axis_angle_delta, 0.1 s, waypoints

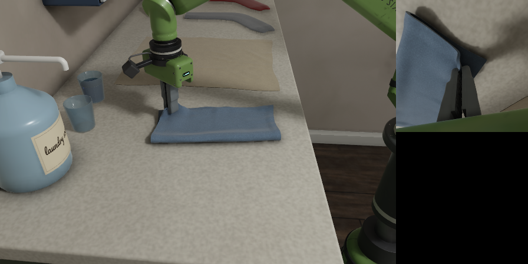R 521 -69 16, 0 0 -100, 78 -62 0, 4. Camera 381 556 419, 10 -80 -58, -99 -11 -2

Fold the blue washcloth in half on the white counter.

position: 0.6 -0.3 -0.7; rotation: 0.19 0.48 -0.86 0.3; gripper: 2.0
